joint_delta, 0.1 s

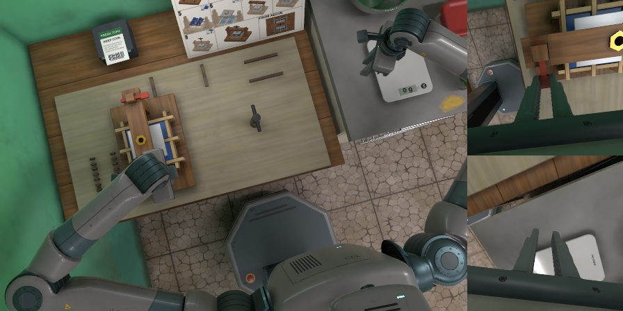R joints 86 54 -76 103 -90 101 -9, 593 -339 165, 0 0 -100, 84 -53 0, 24. L joints 104 65 -92 131 101 -95 154, 445 323 192, 0 2 -100, 100 -4 0, 17. Torso joints 719. Base. Camera 358 157 1199, 9 -3 -100, -29 -96 0

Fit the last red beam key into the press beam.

L499510500495497497485483
